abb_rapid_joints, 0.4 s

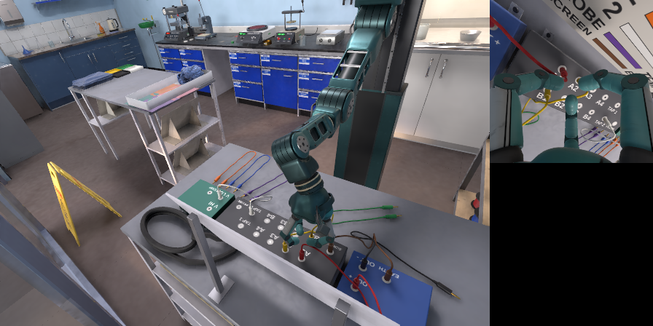R joints -1 58 43 36 -92 81, 700 60 960, 25 -7 -97, 13 -99 10, 23, tips 0 -20 137, 17 10 136, -18 10 137. Torso joints 697. Base. Camera 1043 224 1503, -59 -54 -60, -59 79 -12
MoveAbsJ [-0.6,57.6,42.7,35.5,-91.6,81.5], vmax, fine, tool0;
g_MoveTo 23.3;
Set_thumb [0.0,-20.1,136.9];
Set_index [16.9,9.8,136.5];
Set_middle [-17.5,10.1,136.5];
Set_torso [697.4];
Set_base [0.0,0.0,0.0];

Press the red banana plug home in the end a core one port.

MoveAbsJ [-0.6,57.8,42.5,35.6,-91.7,81.5], vmax, fine, tool0;
g_MoveTo 23.6;
Set_thumb [0.0,-20.0,136.8];
Set_index [17.1,10.0,136.6];
Set_middle [-17.3,10.7,136.4];
Set_torso [670.4];
Set_base [-0.1,0.0,0.0];
